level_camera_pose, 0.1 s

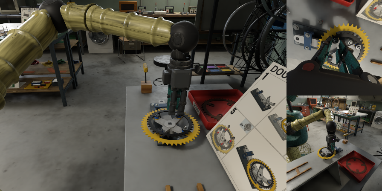R 111 339 530, 0 100 0, 6 0 -100, 22. Base. Camera 1312, 0 48 87, 100 0 0
R528585383500600500506500400022 B500500500

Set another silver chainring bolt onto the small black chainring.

R528582384500600500532500405022
